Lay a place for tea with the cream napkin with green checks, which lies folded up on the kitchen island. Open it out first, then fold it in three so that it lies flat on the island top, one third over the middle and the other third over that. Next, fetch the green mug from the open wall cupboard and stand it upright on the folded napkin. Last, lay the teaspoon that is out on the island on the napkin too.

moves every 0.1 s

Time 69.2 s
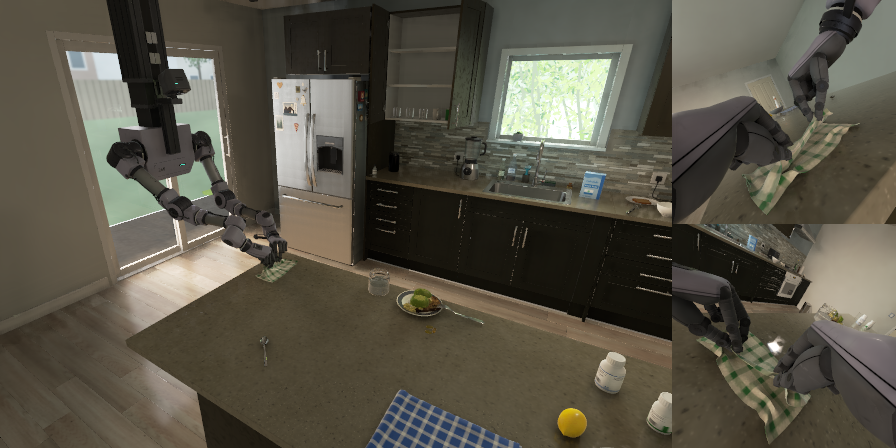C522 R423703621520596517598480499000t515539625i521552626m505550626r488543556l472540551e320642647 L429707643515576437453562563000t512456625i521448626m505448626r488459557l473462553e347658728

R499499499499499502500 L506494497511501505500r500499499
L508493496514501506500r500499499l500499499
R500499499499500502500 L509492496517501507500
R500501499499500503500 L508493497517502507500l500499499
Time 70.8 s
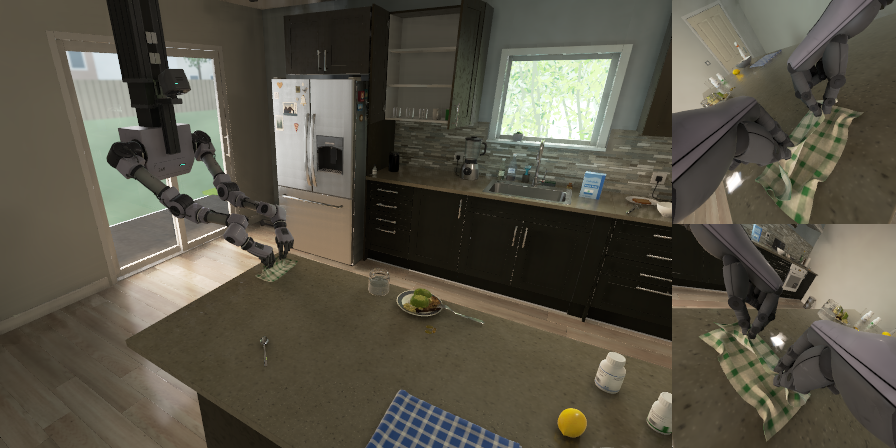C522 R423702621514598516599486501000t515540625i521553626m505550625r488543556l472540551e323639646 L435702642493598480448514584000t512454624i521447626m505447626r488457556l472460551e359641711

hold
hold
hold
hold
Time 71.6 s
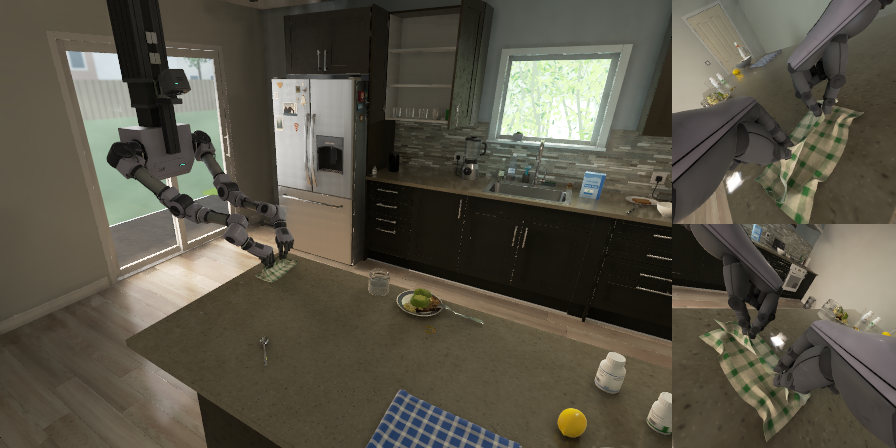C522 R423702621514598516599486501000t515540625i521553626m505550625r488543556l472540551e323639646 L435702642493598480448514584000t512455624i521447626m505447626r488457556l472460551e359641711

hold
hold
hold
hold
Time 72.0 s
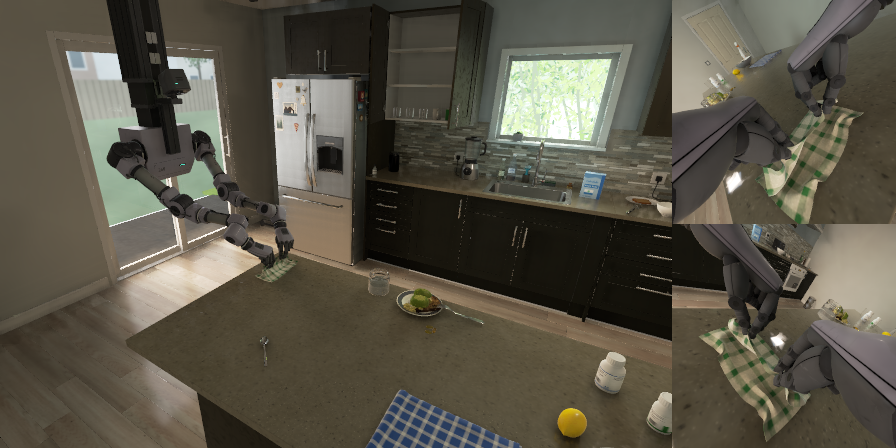C522 R423702621514598516599486501000t515540625i521553626m505550625r488543556l472540551e323639646 L435702641493598480448514584000t512454624i521448626m505447626r488457556l472460551e359641711

hold
hold
hold
hold
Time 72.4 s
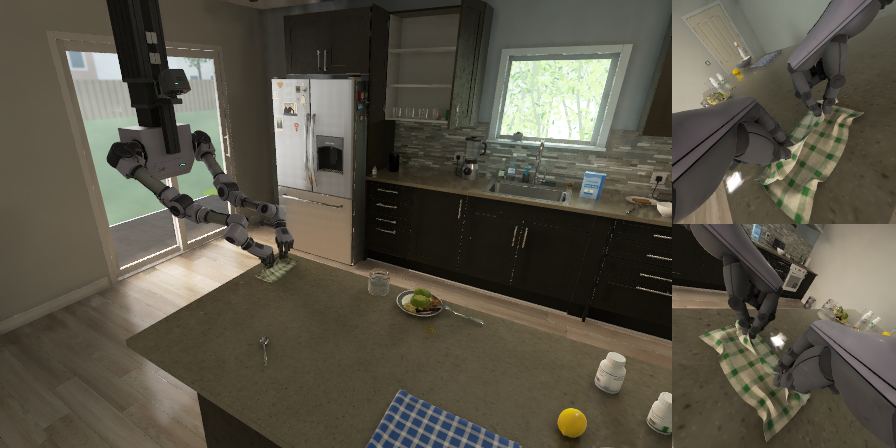C522 R423702621514598516599486501000t515540625i521553626m505550625r488543556l472540551e323639646 L435702642493598480448514584000t512454624i521448626m505447627r488457556l472460551e359641711

hold
hold
hold
hold
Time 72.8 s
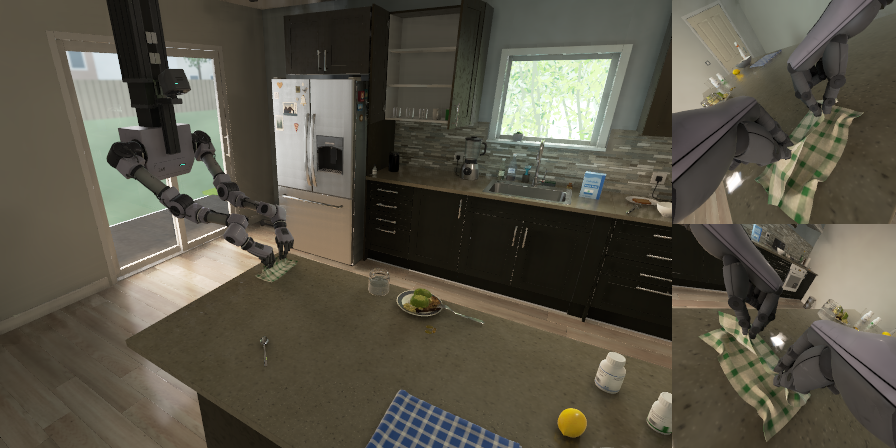C522 R423702621514598516599486501000t515540625i521553626m505550625r488543556l472540551e323639646 L435702642493598480448514584000t512454624i521447626m505447627r488457556l472460551e359641711

hold
hold
hold
hold
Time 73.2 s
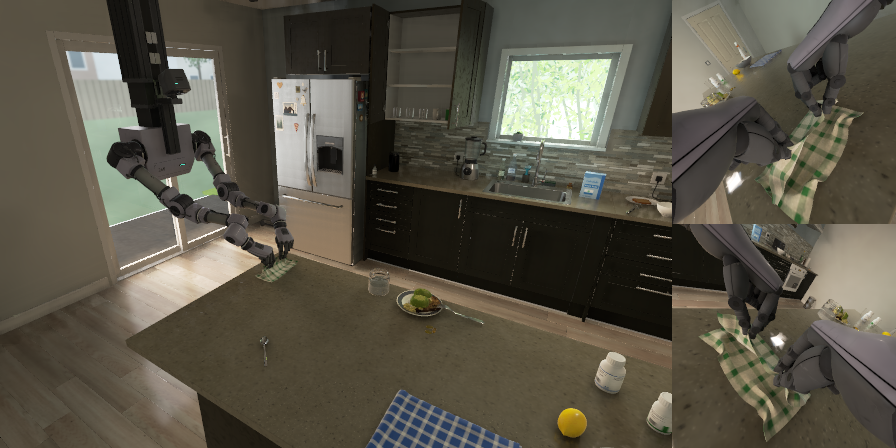C522 R423702621514598516599486501000t515540625i521553626m505550625r488543556l472540551e323639646 L434702642493598480448514584000t512454624i521448626m505447627r488457556l472460551e359641711

hold
hold
hold
hold
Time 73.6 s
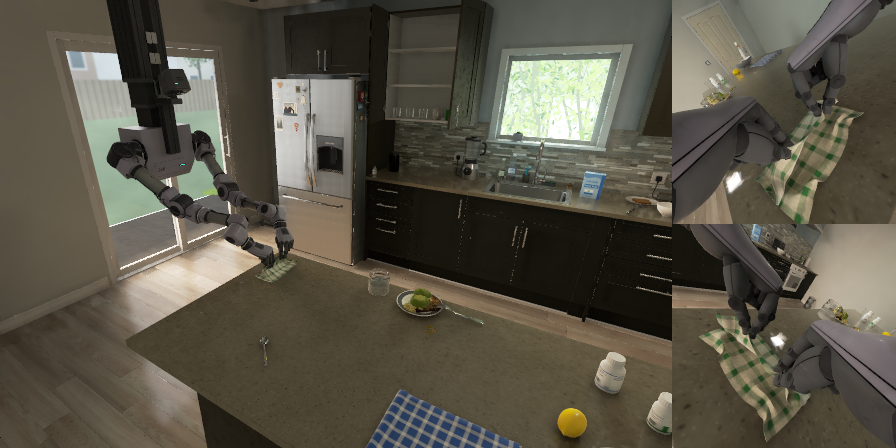C522 R423702621514598516599486501000t515540625i521553626m505550625r488543556l472540551e323639646 L435702641493598480448514584000t512454624i521447626m505447627r488457556l472460551e359641711

hold
hold
hold
hold
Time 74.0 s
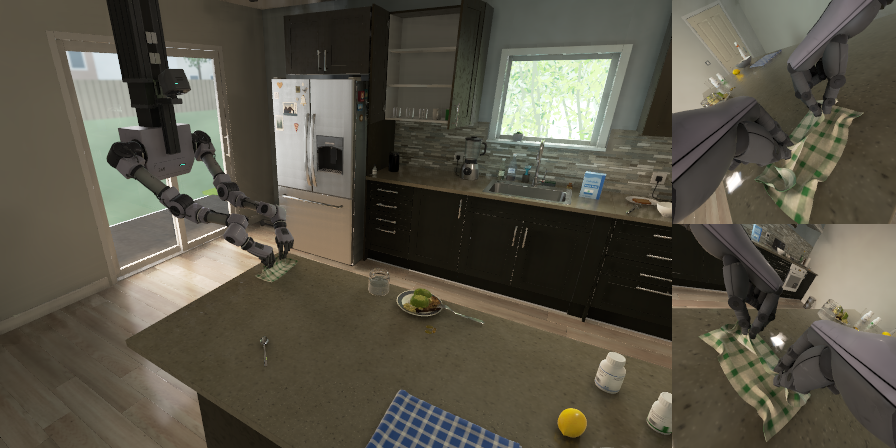C522 R423702621514598516599486501000t515540625i521553626m505550625r488543556l472540551e323639646 L435702642493598480448514584000t512454624i521447626m505447627r488457556l472460551e359641711

hold
hold
hold
R500500499 L501500501
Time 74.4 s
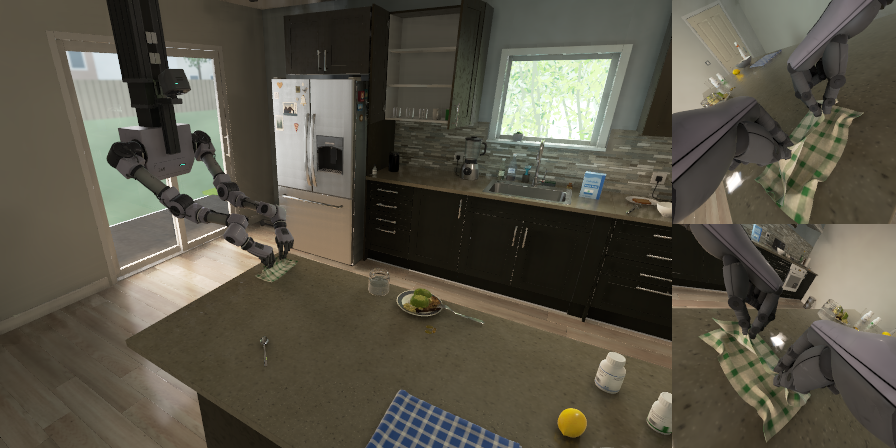C522 R423702621514598516599486501000t515540625i521553626m505550625r488543556l472540551e323639646 L434702642493598480448514584000t512454624i521447626m505447627r488457556l472460551e359641711

R501500500 L500499499
R501500500
R500500500 L500500500
hold
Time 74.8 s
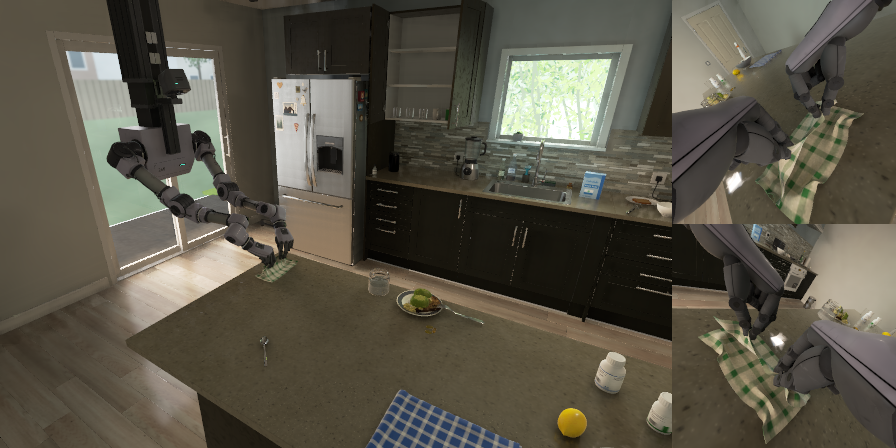C522 R423702621513598515599486501000t515540625i521552626m505550625r488543556l472540551e323639646 L434702641494598480448514585000t512454624i521448626m505447627r488457556l472460551e358641711

hold
hold
hold
B501500500
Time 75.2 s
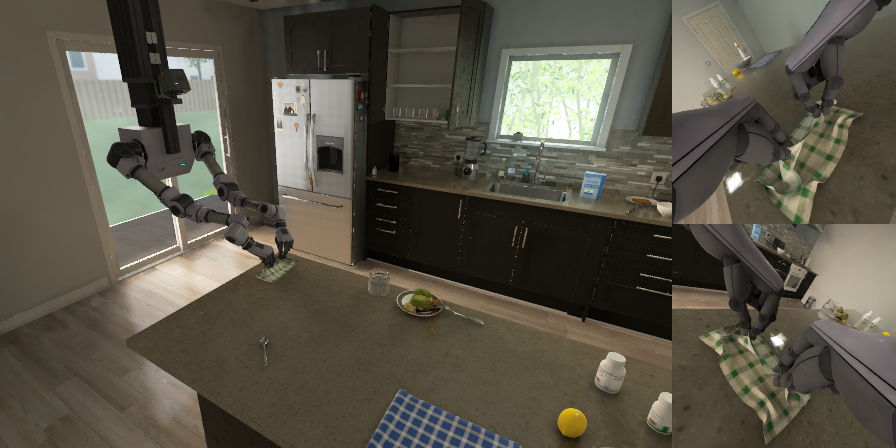C522 R423702621513598515599486501000t515540625i521552626m505550625r488543556l472540551e323639646 L434702641494598480448514585000t512454624i521448626m505447627r488457556l472460551e358641711

B508500500
B520500500
B535500500
B548500500
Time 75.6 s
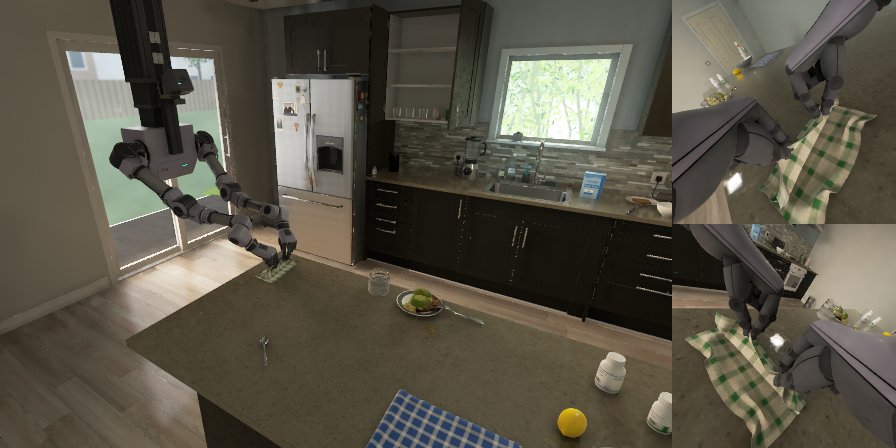C522 R429703618513598516599486501000t515540625i521552626m505550625r488543556l472540551e330639643 L441702638494598480448514584000t512454624i521448626m505447627r488457556l472460551e365641707

B557500500
B558500500
B554500500
B547500500
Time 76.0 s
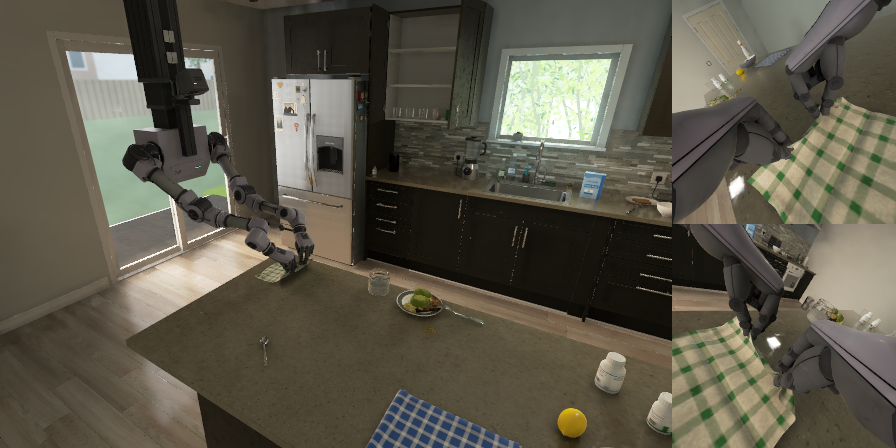C522 R451702606514598515599486501000t515540625i521552626m505550625r488543556l472540551e351639631 L462702625494598480449514585000t512454624i521448626m505447627r488457556l472460551e386641696

B535500500
B520500500
hold
hold
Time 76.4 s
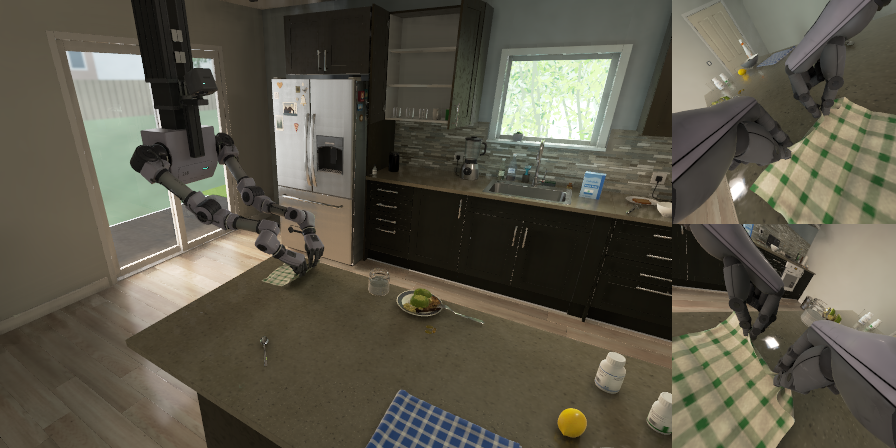C522 R461702600514598515599486501000t515540625i521552626m505550625r488543556l472540551e360639626 L472701620494598480449514585000t512454624i521448626m505447627r488457556l472460551e395641691

hold
hold
hold
hold
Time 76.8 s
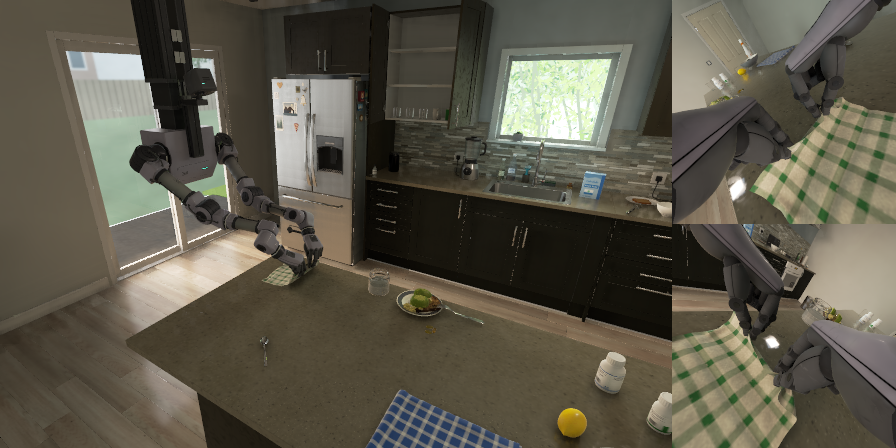C522 R460702601513598516599486501000t515540625i521552626m505550625r488543556l472540551e359639626 L471702621494598480449514585000t512454624i521448626m505447627r488457556l472460551e395641691

R500500500 L500500500
hold
hold
hold
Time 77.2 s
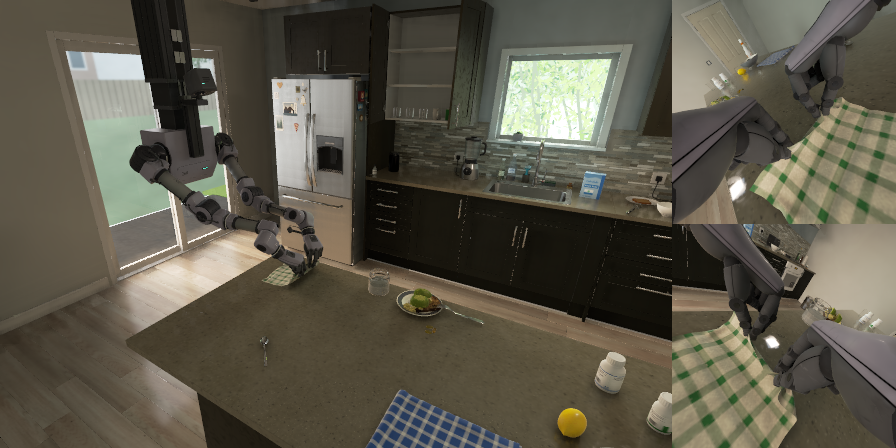C522 R460702601513598515599486501000t515540625i521552626m505550625r488543556l472540551e360639626 L471702621494598480449514585000t512454624i521448626m505447627r488457556l472460551e395641691

hold
hold
hold
hold
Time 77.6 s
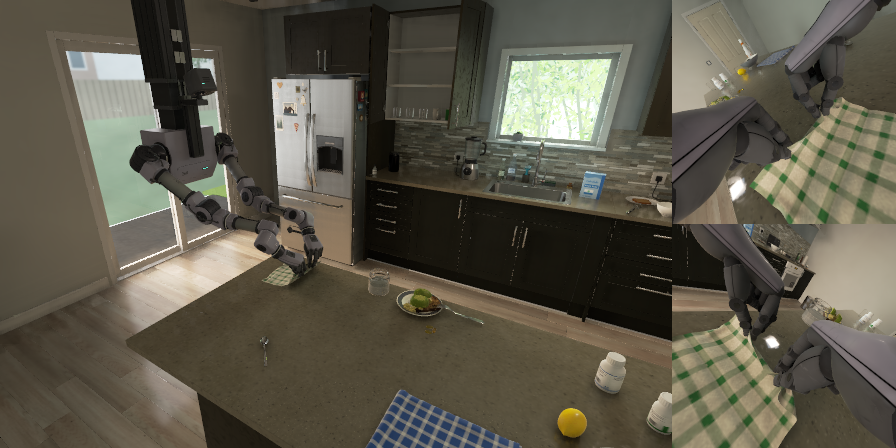C522 R460702601513598515599486501000t515540625i521552626m505550625r488543556l472540551e360639626 L471702621494598480449514585000t512454624i521448626m505447627r488457556l472460551e395641691

hold
hold
hold
hold
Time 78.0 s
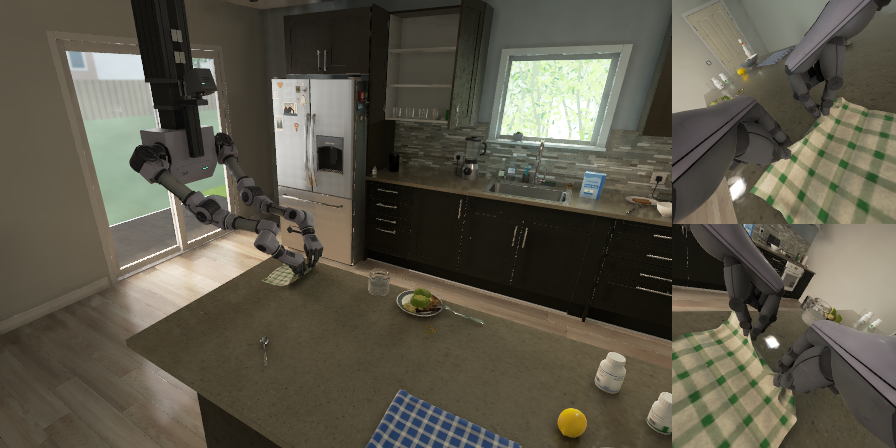C522 R460702601513598516599486501000t515540625i521552626m505550625r488543556l472540551e360639626 L471702621494598480449514585000t512454624i521448626m505447627r488457556l472460551e395641691

hold
hold
hold
hold
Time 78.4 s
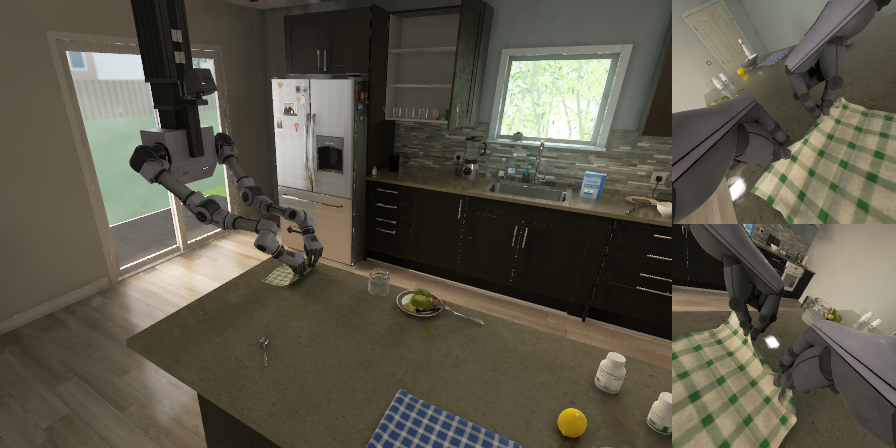C522 R460702601513598516599486501000t515540625i521552626m505550625r488543556l472540551e360639626 L471702621494598480449514585000t512454624i521448626m505447627r488457556l472460551e395641691

hold
hold
hold
hold
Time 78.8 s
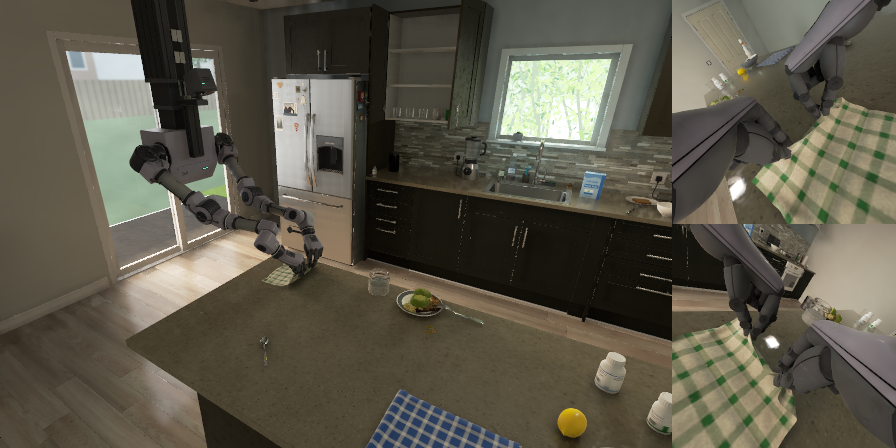C522 R460702601513598516599486501000t515540625i521552626m505550625r488543556l472540551e360639626 L471702621494598480449514585000t512454624i521448626m505446627r488457556l472460551e395641691

hold
hold
hold
hold
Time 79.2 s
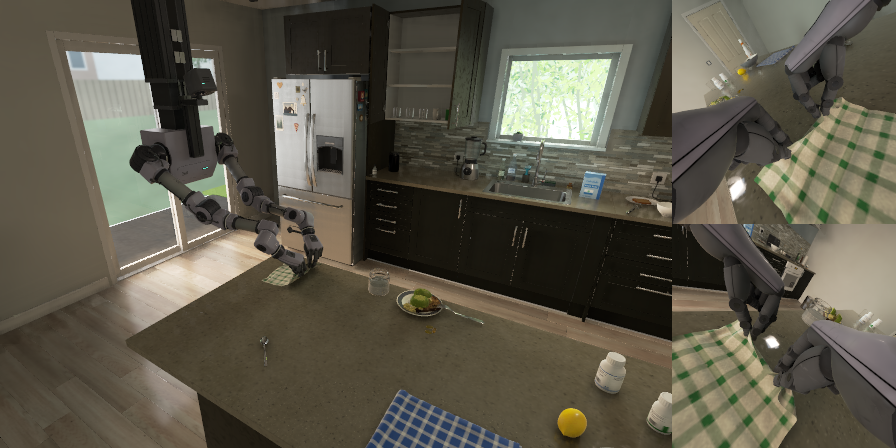C522 R460702601513598516599486501000t515540625i521552626m505550625r488543556l472540551e360639626 L471702621494598480449514585000t512454624i521448626m505446627r488457556l472460551e395641691

hold
hold
hold
hold
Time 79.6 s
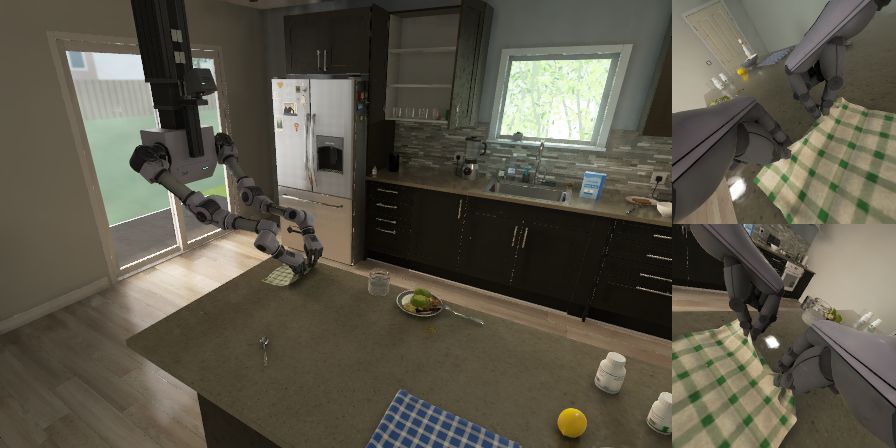C522 R460702601513598515599486501000t515540625i521552626m505550625r488543556l472540551e360639626 L471702621494598480449514585000t512454624i521448626m505446627r488457556l472460551e395641691

hold
hold
hold
hold
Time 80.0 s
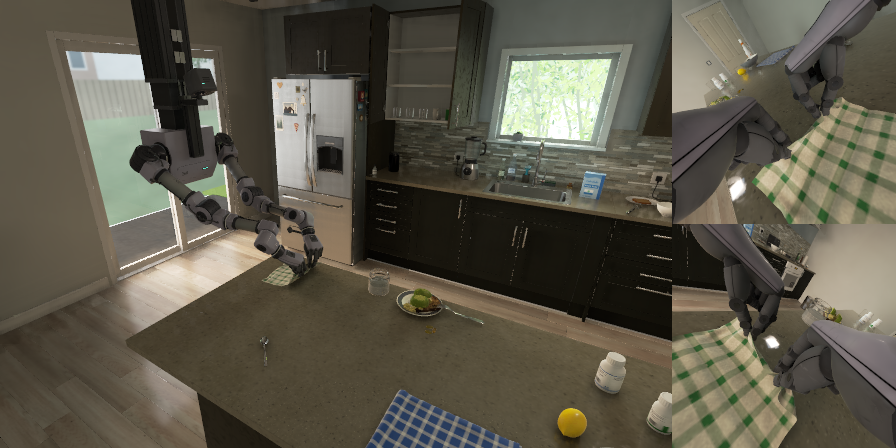C522 R460702601513598515599486501000t515540625i521552626m505550625r488543556l472540551e360639626 L471702621494598480449514585000t512454624i521448626m505446627r488457556l472460551e395641691

hold
hold
hold
hold
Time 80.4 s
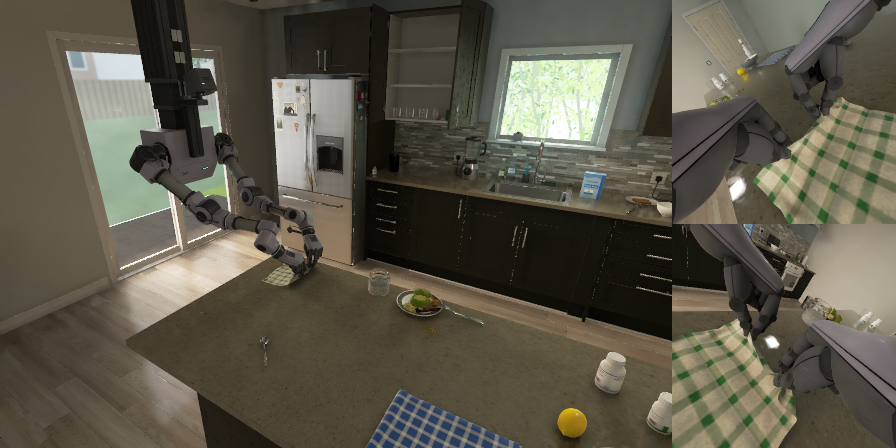C522 R460702601513598515599486501000t515540625i521552626m505550625r488543556l472540551e360639626 L471702621494598480449514585000t512454624i521448626m505446627r488457556l472460551e395641691

hold
hold
hold
R500501500
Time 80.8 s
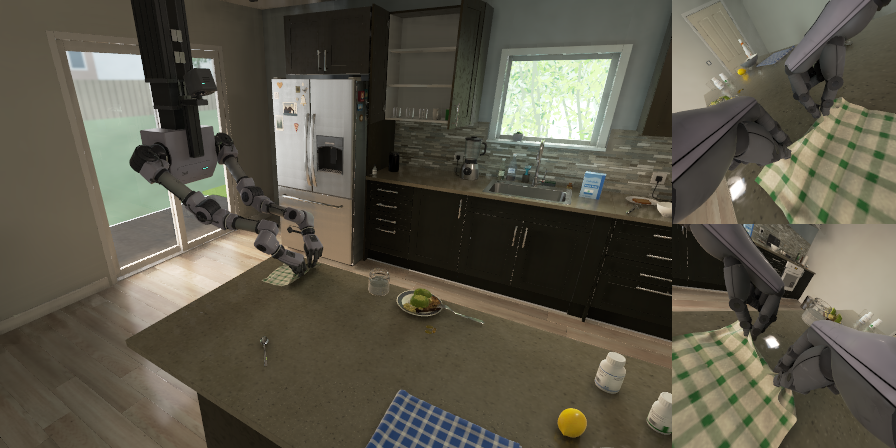C522 R460702601513598516599486501000t515540625i521552626m505550625r488543556l472540551e360639626 L471702621494598480449514585000t512454624i521448626m505446627r488457556l472460551e395641691

R500505500e500505500 L500505501e500505500
R500512500e500514500 L500513501e500513500
R499519500e499520500 L500519501e500520500
R499519500e499520500 L500519500e500520500
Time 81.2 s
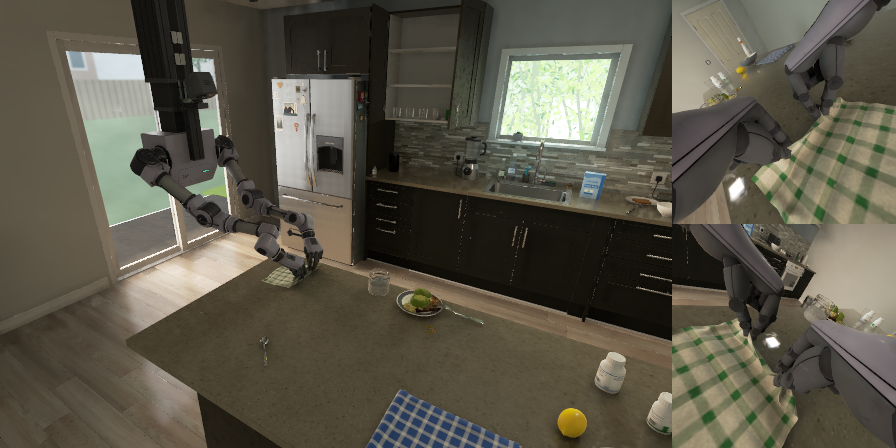C522 R460707601513598516599486501000t515540625i521552626m505550625r488543556l472540551e360644626 L471707621494598480449514585000t512454624i521448626m505446627r488457556l472460551e395646691

R500513499e500514500 L500513500e500514500
hold
hold
hold
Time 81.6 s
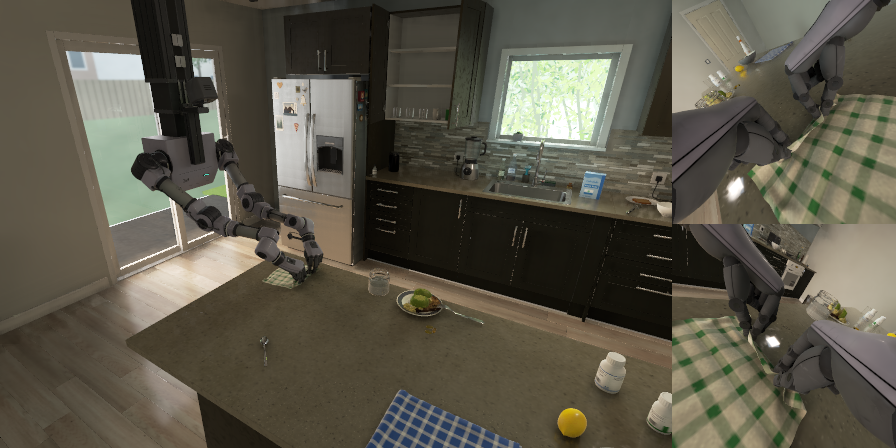C522 R460710601513598515599486501000t515540625i521552626m505550625r488543556l472540551e360647626 L471710621494598480449514585000t512454624i521448626m505446627r488457556l472460551e395650691

hold
hold
hold
hold
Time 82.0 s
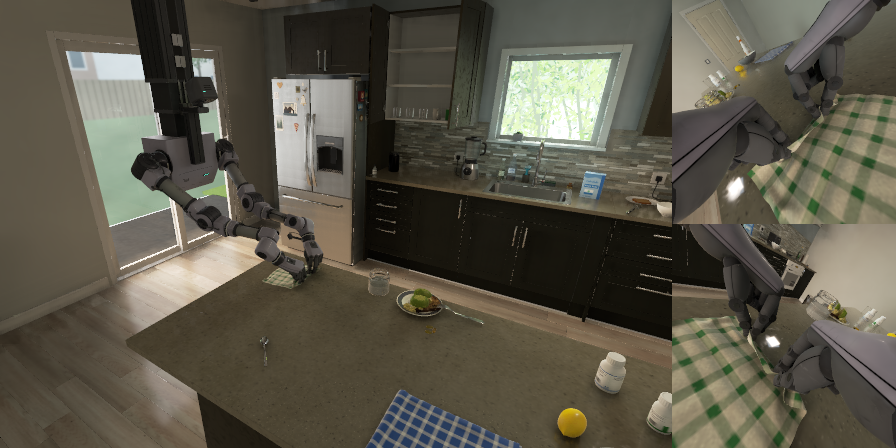C522 R460711601513598515599486501000t515540625i521552626m505550625r488543556l472540551e360647626 L471710621494598480449514585000t512454624i521448626m505446627r488457556l472460551e395650691

B501500500
B508500500
B516500500
B516500500
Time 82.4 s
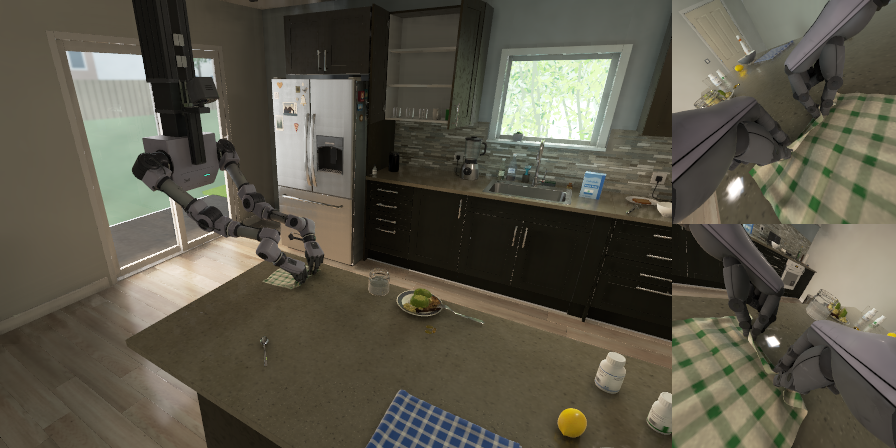C522 R462711600513598516599486501000t515540625i521552626m505550625r488543556l472540551e362647624 L473710619494598480448514585000t512454624i521448626m505446627r488457556l472460551e397650689

hold
hold
hold
hold
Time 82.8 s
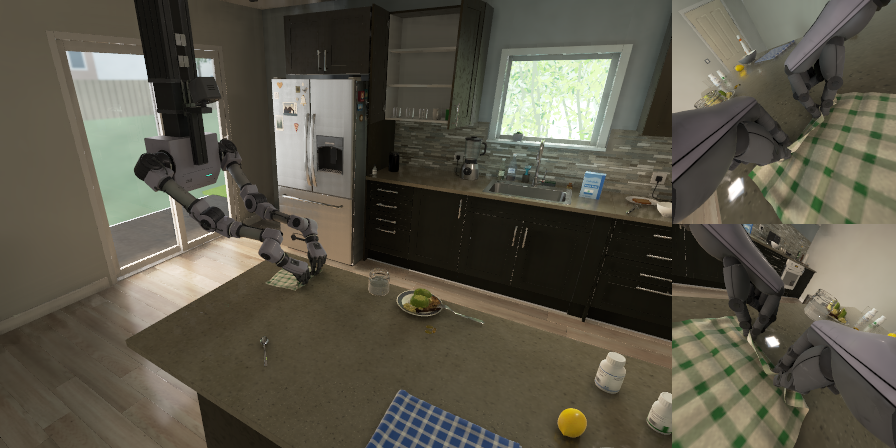C522 R464711599513598516599486501000t515540625i521552626m505550625r488543556l472540551e364647623 L475711618494598480449514585000t512454624i521448626m505446627r488457556l472460551e399650688

hold
hold
hold
hold
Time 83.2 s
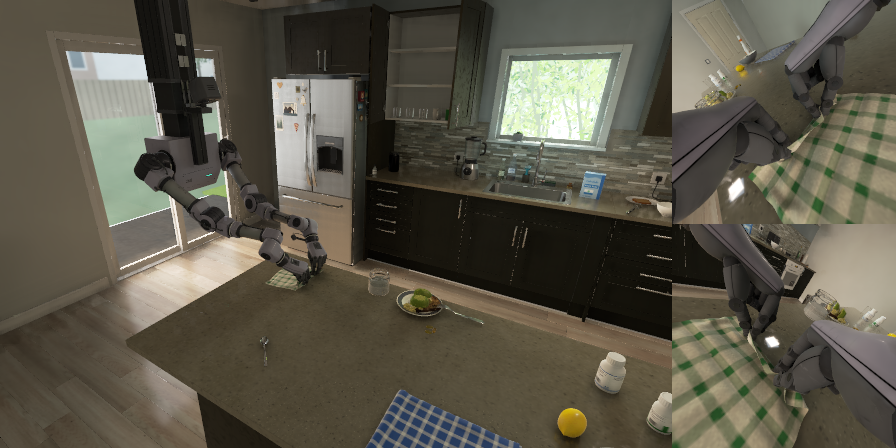C522 R464711598513598515599486501000t515540625i521552626m505550625r488543556l472540551e364647623 L475710618494598480449514585000t512454624i521448626m505446627r488457556l472460551e399650688

hold
R500500500 L500500500
hold
hold
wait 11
